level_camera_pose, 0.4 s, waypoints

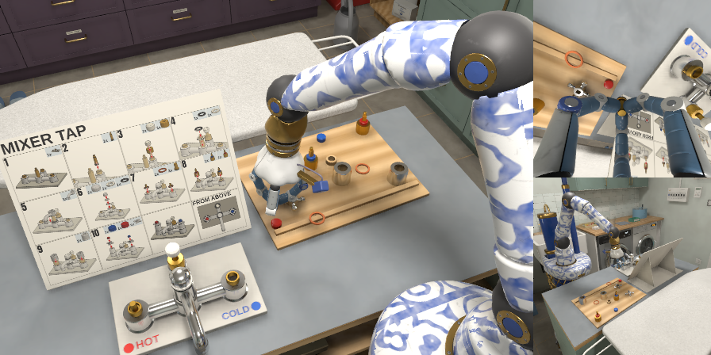R -5 742 617, -11 99 -3, -94 -12 -33, 6, tips 0 -11 132, 9 6 131, -10 5 132. Base. Camera 853, -2 73 68, 100 3 0
R499685404489599497406488467006t500500500i500500500m500500500 B500500500

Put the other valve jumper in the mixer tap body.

R487687379497600499406497467000t500512491i486489487m517492486
